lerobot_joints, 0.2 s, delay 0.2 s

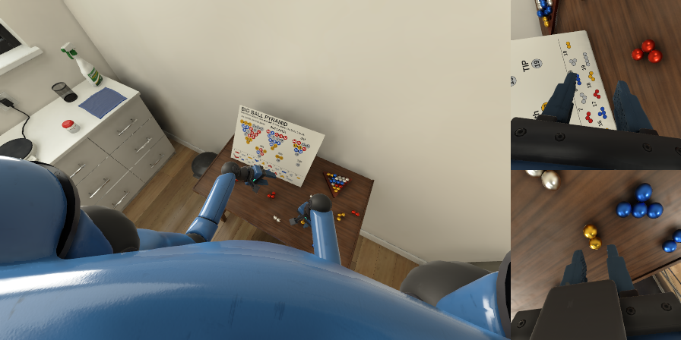R joints -7 -16 107 2 -93 53, 318 -177 45, -5 3 -100, -71 -70 1, 30. L joints -9 0 87 46 -66 26, 483 1 97, 26 -71 -65, -36 55 -75, 49. Torso joints 796. Base. Head 9 62. Camera 94 10 903, 47 7 -88, 15 -99 0
{"right_j1.pos": -7.0, "right_j2.pos": -16.3, "right_j3.pos": 106.9, "right_j4.pos": 2.3, "right_j5.pos": -93.2, "right_j6.pos": 52.5, "right_grip.pos": 31, "left_j1.pos": -9.1, "left_j2.pos": -0.2, "left_j3.pos": 87.0, "left_j4.pos": 46.4, "left_j5.pos": -66.4, "left_j6.pos": 26.2, "left_grip.pos": 52, "t1.pos": 796.3, "forward.pos": 0.0, "left.pos": 0.0, "turn_left.pos": 0.0, "pan.pos": 8.6, "tilt.pos": 61.8}

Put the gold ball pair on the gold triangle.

{"right_j1.pos": -7.1, "right_j2.pos": -16.1, "right_j3.pos": 102.6, "right_j4.pos": 2.9, "right_j5.pos": -89.2, "right_j6.pos": 54.1, "right_grip.pos": 31, "left_j1.pos": -9.1, "left_j2.pos": -0.2, "left_j3.pos": 87.0, "left_j4.pos": 46.4, "left_j5.pos": -66.4, "left_j6.pos": 26.2, "left_grip.pos": 52, "t1.pos": 796.3, "forward.pos": 0.0, "left.pos": 0.0, "turn_left.pos": 0.0, "pan.pos": 8.6, "tilt.pos": 61.8}
